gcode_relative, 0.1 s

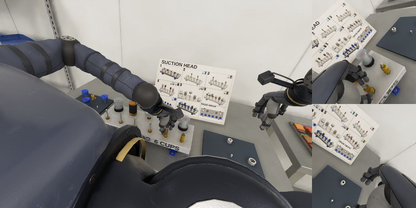R 490 -443 206, 0 0 -100, 100 -2 0, 52, tips 15 13 124, 24 80 126, 6 80 126, -10 40 66, -21 39 60. L 439 -134 93, 0 -5 -100, -93 36 -2, 24, tips 15 -27 124, 24 -67 125, 6 -66 125, -10 -41 63, -22 -40 58. Base. Camera 20 -189 489, 81 21 -55, 30 -95 8

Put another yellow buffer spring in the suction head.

T2 G91 G1 X0.9 Y2.9 Z13.7 A0.0 B0.0 C0.0 S24.3
T2 M100 (ring) 0.0 -0.1 1.1
